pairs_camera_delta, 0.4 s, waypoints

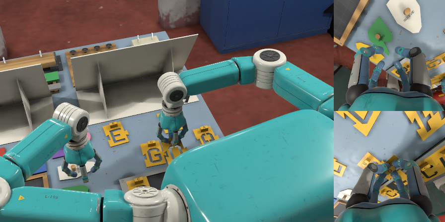R 16 88 1358, 1 72 70, 27 67 -69, 5, tips 0 -8 122, 17 0 122, 0 11 122, -16 0 122. L -235 171 1220, 1 71 71, -30 -67 68, 37, tips 0 25 123, 25 0 123, 0 -25 123, -25 0 123. Camera 1072, -1 -72 -70

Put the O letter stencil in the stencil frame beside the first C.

R: position x=-40 y=+70 z=-64 rotation rx=-0.2 ry=-1.1 rz=-1.0 grip=-5 thumb thumb_x=+0 thumb_y=+23 thumb_z=-17 index index_x=-32 index_y=+0 index_z=-22 middle middle_x=+0 middle_y=-30 middle_z=-25 ring ring_x=+31 ring_y=+0 ring_z=-23 | L: position x=+0 y=-1 z=+0 rotation rx=-0.1 ry=+0.2 rz=-0.2 grip=+1 thumb thumb_x=+0 thumb_y=+0 thumb_z=+0 index index_x=+0 index_y=+0 index_z=+0 middle middle_x=+0 middle_y=+0 middle_z=+0 ring ring_x=+0 ring_y=+0 ring_z=+0
